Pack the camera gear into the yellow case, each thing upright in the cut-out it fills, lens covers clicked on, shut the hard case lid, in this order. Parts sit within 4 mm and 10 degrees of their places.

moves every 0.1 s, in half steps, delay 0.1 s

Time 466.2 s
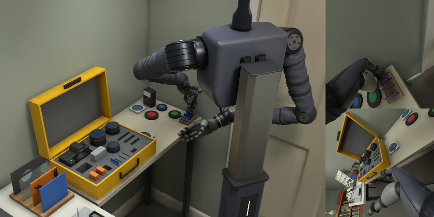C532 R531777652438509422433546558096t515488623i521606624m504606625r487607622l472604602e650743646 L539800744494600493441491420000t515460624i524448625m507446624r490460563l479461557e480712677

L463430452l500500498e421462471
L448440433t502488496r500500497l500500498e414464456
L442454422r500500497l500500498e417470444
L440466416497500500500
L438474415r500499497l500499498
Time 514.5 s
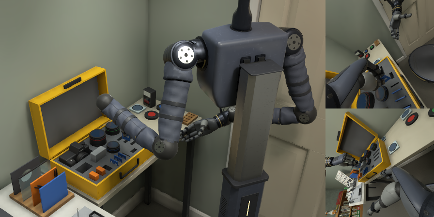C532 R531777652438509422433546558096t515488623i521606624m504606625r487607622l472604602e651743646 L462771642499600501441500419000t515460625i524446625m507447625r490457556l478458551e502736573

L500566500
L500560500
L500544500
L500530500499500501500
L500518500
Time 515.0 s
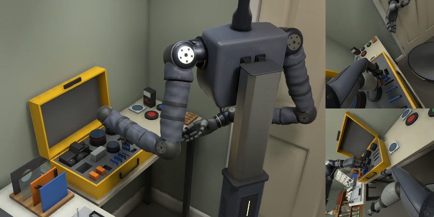C532 R531777652438509422433546558096t515488623i521606624m504606625r487607622l472604602e651743646 L462785642500600500441500419000t515460625i524446625m507447625r490457556l478458551e504737575

L500508500
hold
hold
hold
hold
L501500499506502503500
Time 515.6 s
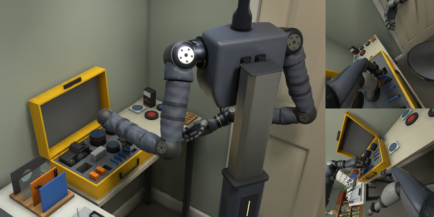C532 R531777652438509422433546558096t515488623i521606624m504606625r487607622l472604602e651743646 L462787642499600500441499419000t515460625i524446625m507447625r490457556l478458551e505737575

L501504496511504509500i498506498m499509495e524500496
L503506494518506513500e528494486
L504504493520506514500e521482470
L503504494515506513500e511480472
L501506499
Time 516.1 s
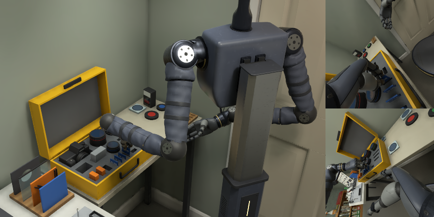C532 R532777652438509422433546558096t515488623i521606624m504606625r487607622l472604602e650743647 L462788641489598514437504422000t515460625i523446625m506447625r490457556l478458551e510734570

L500506500503500500500
L501506501
L503506500
L503506497
L503506497499500499500
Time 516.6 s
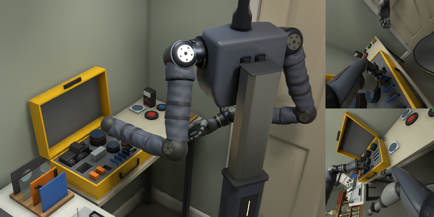C532 R531777652438509422433546558096t515488623i521606624m504606625r487607622l472604602e650743646 L463790641489598515437505422000t515460625i523446625m506447625r490457556l478458551e510734570

L500506500496500496500
L497508503494500494500
L496510504496500493500
L496510504496500493500
L496510501496500493500
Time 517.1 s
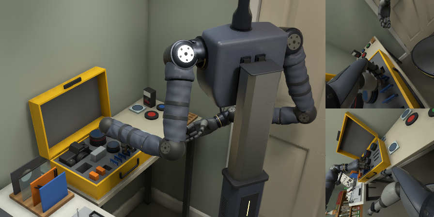C532 R531777652438509422433546558096t515488623i521606624m504606625r487607622l472604602e650743646 L462792642494599512437505422000t515460625i523446625m506447625r490457556l478458551e508735571

L496510501494500494500
L499510501496500496500
L499506501
L500504500499500499500
L500502500
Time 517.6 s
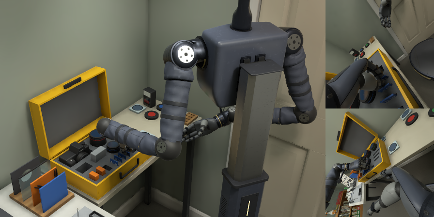C532 R531777652438509422433546558096t515488623i521606624m504606625r487607622l472604602e650743646 L462794642498600508437505422000t515460625i523446625m506447625r490457556l478458551e505736573

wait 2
Lt500491497i499504498m499505497
L500500500t500498500i500501500m500501500
Lt500501500i500499500m500499500
L500498500t500502500i500497500m500497500
Lt500503500i500496500m500496500
L500496500t500507499i500494500m500494500r500501501l500501501
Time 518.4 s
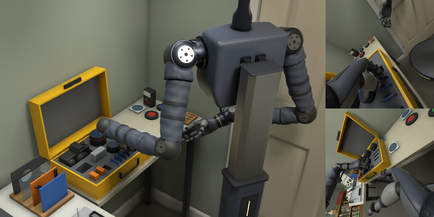C532 R531777652438509422433546558096t515488623i521606624m504606625r487607622l472604602e650743646 L462794642498600508437505422003t515462625i523444625m506445625r490457556l478458551e504736573

L500486500i500496500m500495500r500501502l500501504
L500476500t500504499r500502506l500501503
L500470500t500501500r500501504l501501505
L500470500r500503504l501501504
L500480500r500502504l501501504
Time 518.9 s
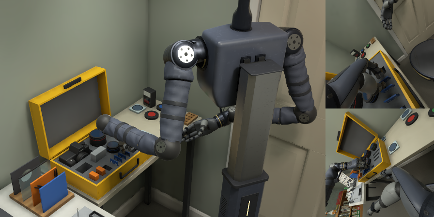C532 R531777652438509422433546558096t515488623i521606624m504606625r487607622l472604602e650743646 L462788642498600508437505422014t515468624i523439625m506439625r490459561l478460556e504735571

Ll500500502
hold
Lr500499501l500500501
Lr500499501
Lt500504501i500493502m500503498
Lt500517502i499479503m499513486
Lt500532501i495466501m499518468
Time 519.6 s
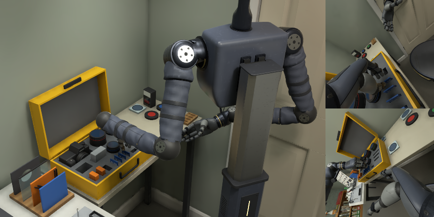C532 R531777652438509422433546558096t515488623i521606624m504606625r487607622l472604602e650743646 L462787642498600508437505422018t515470625i523435627m506441623r490460565l478461560e504734571

Lt500536498i492465496m499511459r500500501
Lt500528496i494477495m501503468
Li496489497m501499483
Lm501500493
hold
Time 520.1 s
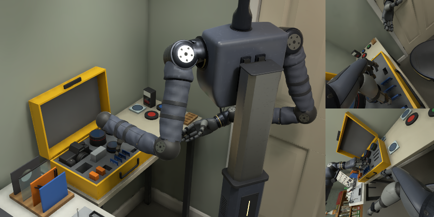C532 R531777652438509422433546558096t515488623i521606624m504606625r487607622l472604602e650743646 L462787642498600508437505422071t515511623i516394624m506456576r490460566l478461560e504734571

L501496501t501495501i500504501
L504484513497500497500t500492502
L505474531494500494500t500487503i500508502m500500498r500500498l501500499
L510476564490498490500t500499501i500499500m500501500r500499500l501500500
L515484592486498486500r500500501e453530566
